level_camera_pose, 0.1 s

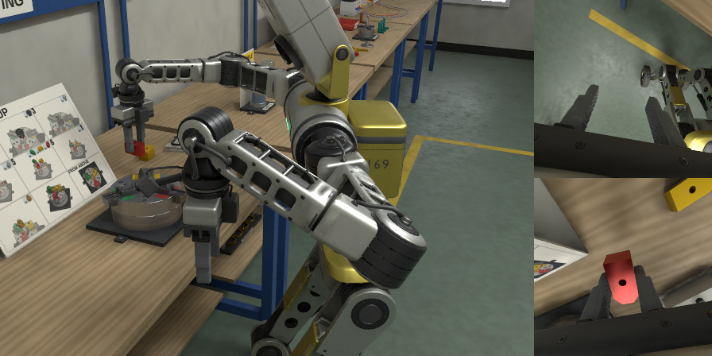R -348 630 1529, 1 100 1, 57 -1 82, 30. L -78 504 768, 0 100 0, 10 0 100, 62. Base. Camera 725, 1 43 90, 100 -2 0
R413657632501600501557499582030 L481626442500600500510500600062 B500500500

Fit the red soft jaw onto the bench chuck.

R417654625502600500581498559000
